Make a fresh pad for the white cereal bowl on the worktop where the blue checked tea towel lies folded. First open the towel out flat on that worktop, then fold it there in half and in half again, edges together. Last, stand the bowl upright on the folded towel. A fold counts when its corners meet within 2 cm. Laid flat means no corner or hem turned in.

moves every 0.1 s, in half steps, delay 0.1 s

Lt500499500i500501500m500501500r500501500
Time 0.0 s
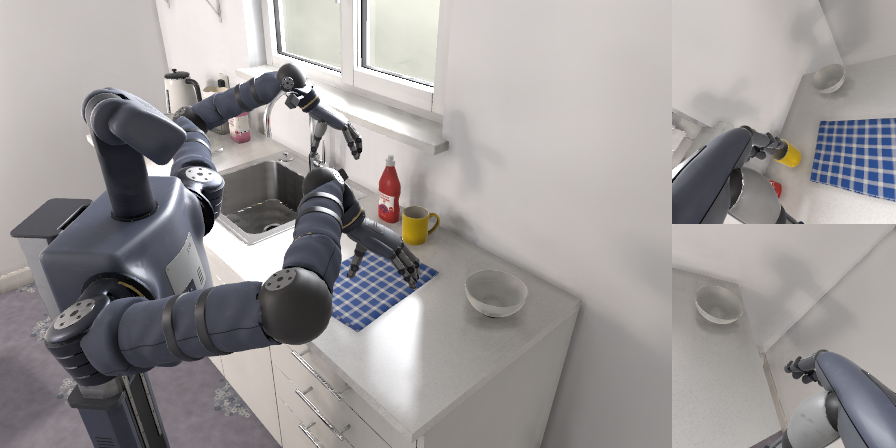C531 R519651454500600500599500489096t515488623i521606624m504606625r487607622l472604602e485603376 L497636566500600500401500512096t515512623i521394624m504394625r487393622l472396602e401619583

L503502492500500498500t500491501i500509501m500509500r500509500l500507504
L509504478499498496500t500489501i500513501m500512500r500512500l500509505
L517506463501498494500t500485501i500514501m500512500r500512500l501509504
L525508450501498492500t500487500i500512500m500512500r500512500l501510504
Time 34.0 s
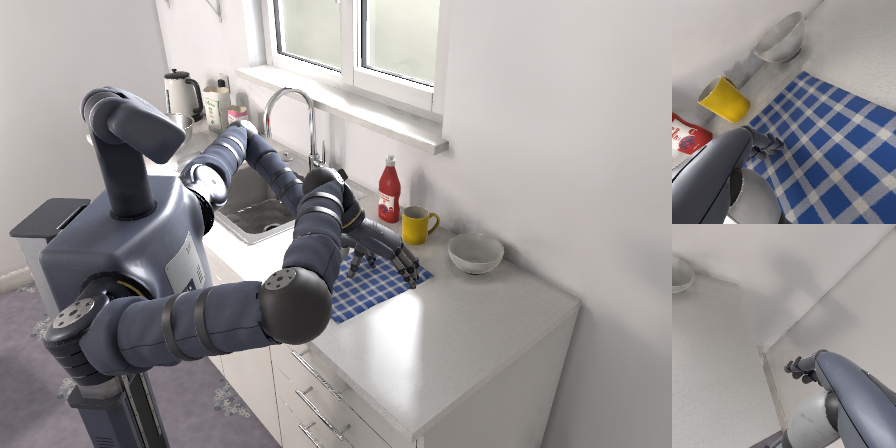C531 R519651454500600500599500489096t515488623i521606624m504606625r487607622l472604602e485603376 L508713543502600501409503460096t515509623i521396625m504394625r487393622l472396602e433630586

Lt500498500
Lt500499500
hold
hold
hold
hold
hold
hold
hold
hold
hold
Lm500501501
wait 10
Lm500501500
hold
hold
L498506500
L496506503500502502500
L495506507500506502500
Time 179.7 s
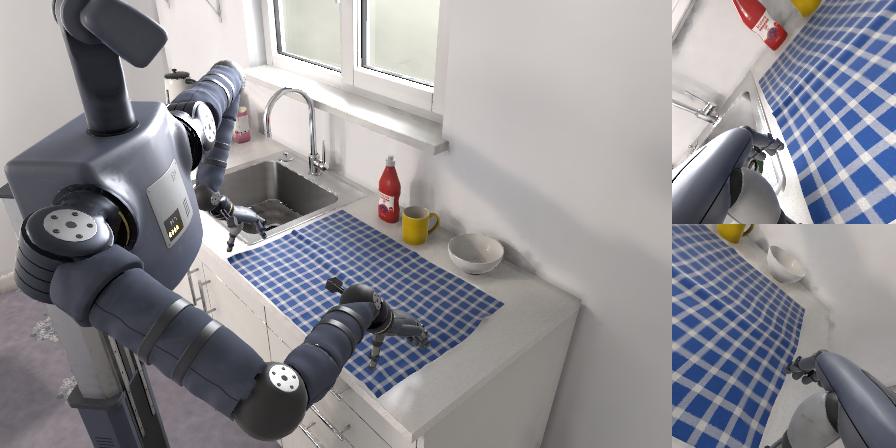C531 R526698449500600500578500562094t515492624i521601625m504602625r488602622l472601604e477629362 L430706571491599514421501439092t515506624i521400626m504398626r487398622l472399604e429590586

R484522488496498499500t500513500i500489500m500487500r500488500l501494503 L485504482493506497500t500489500i500510500m500511500r500512500l500505502
R484528488495498497500t500513500i500488500m500488500r500488500l501492503 L485506482493508497500t500489500i500511500m500511500r500512500l500509503
R484534488495500497500t500513500i500487500m500488500r500488500l501490502 L485508482492508497500t500487500i500512500m500512500r500512500l500516503
R486536488t500512500i500488500m500488500r500488500l500489501 L488512486493506497500t500488500i500510500m500512500r500512500l500518502
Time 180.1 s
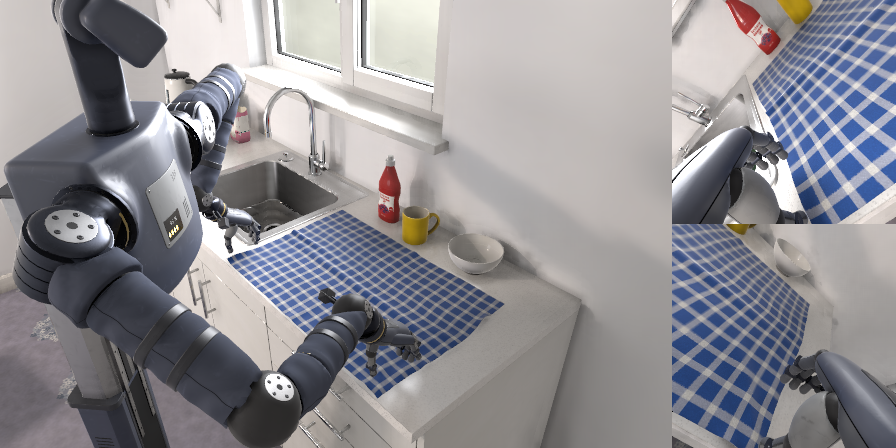C531 R522703447502600497578500563062t515508624i521585625m504585625r488586622l473591608e475632360 L427707568494599510418501443060t515489625i521415626m504413626r487414621l472409608e429592586

R490536489498500498500t500506500i500493500m500493500l500491500 L490516489496504499500i500510500m500512500r500511500
R493532491t500507500m500499500r500494500l500492500 L492518489t501495499i500504499m500503499r500506500l500504500
R493524495t499500500i500497500m500498500l500497500 L493520491t501500500i500503500m500503500l500502500
R495518497t500503500i500497500m500496500r500496500l500495500 L495516495t501496499i500504499m500503499r500502500l500501500
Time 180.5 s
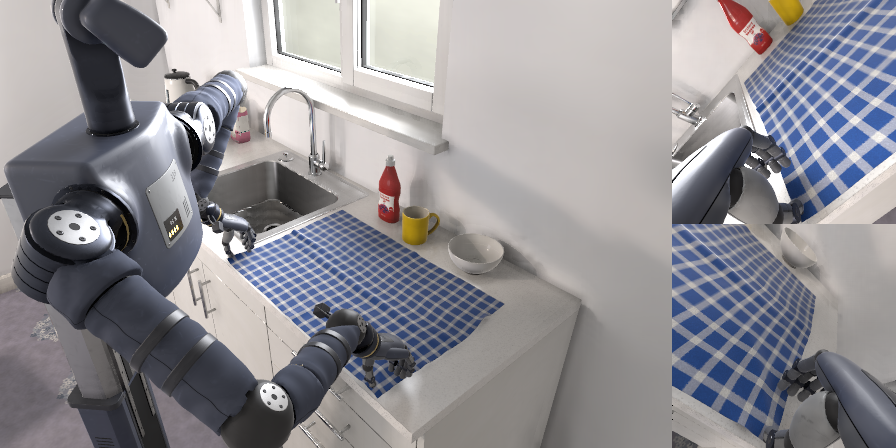C531 R520711444503600495578500563044t515518624i521576625m504577625r488576622l473579609e472636360 L425711565495600507417500445039t515479624i521426625m504424625r487425622l472424609e429597586

R498512498t500503500m500499500 L499512496t501486497i500510499m500507499
Rt501517497i500492499m500497499r500498500 Lt500498500i500501500m500501500r500504500l500503500
Rt500502500i500498500m500499500 Lt499504501m500500501r500501500l501500500
Rt501510498i500494499m500495500 Lr500499500l500499500
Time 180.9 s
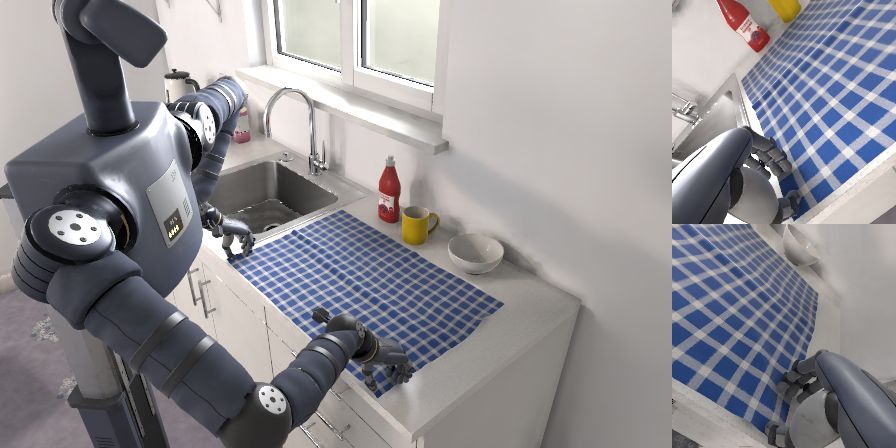C531 R520713444503600495578501563030t515527623i521570625m504574625r488573622l473575609e471637360 L425713564495600507417500445028t516472623i521431625m504428625r487428622l472426609e429600586

Rt500493502i500504501m500499501
Rt500495501 Lr500499500
R500502500
R502504500502500500500 L498504500
